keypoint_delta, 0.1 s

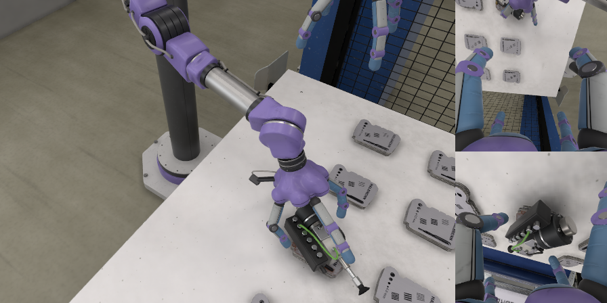R 205 769 412, 34 87 -37, 89 -17 43, 130, tips 0 -75 179, 152 0 152, 0 75 179, -145 0 158. L 265 435 704, 0 100 0, -96 0 -29, 195, tips 0 110 179, 110 0 179, 0 -110 179, -110 0 179. Camera 1007, 0 77 64, 100 0 0

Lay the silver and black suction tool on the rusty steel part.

R490468510497501498505499503t500499500i495500505m500501500r500500500 L500500500
